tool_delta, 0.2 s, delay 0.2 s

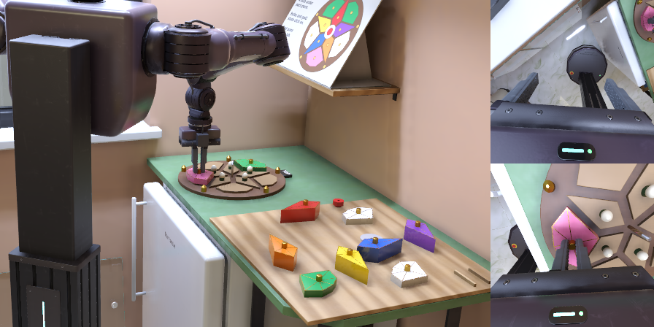R -98 705 2044, 1 100 0, 96 -1 28, 11. L -460 340 2002, 0 100 0, 96 0 -27, 110. Base. Camera 755, 2 32 95, 100 -5 0

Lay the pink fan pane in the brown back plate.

R500501507500500500489 L500500500500500500500 B500500500
